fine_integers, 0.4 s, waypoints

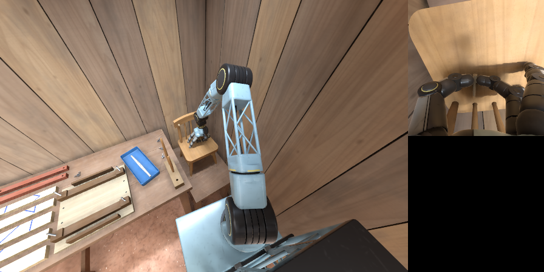R 741 -90 265, 0 1 -100, 6 100 1, 4, tips 0 -16 158, 30 107 170, 0 11 160, -30 107 170. Camera 15 174 1162, 63 -25 -73, -37 -93 0
74085,-8956,26464,-921,-31397,-93,373,0,-1641,15785,3034,10714,16973,0,1062,16011,-3034,10718,16974

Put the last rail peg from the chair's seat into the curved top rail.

74124,-10040,33320,-511,-31420,-6,60,0,-1158,15554,3034,9596,17506,0,268,15593,-3034,9596,17508
